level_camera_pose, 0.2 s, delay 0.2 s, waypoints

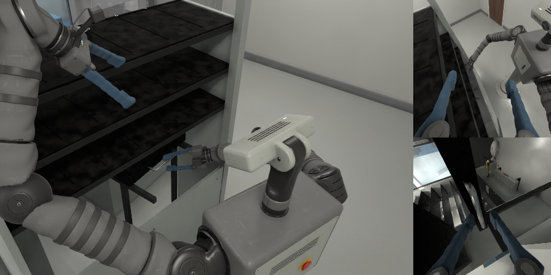R -109 1014 1080, -96 29 -1, 28 94 -19, 39. L -178 410 717, 58 71 40, 31 26 -91, 124. Camera 1925, 4 62 78, 100 -6 0
R473754520404529499528594481039 L456602429558571540531526409124

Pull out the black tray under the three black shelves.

R472754520404528500528594482000 L456602429557572539530526408124
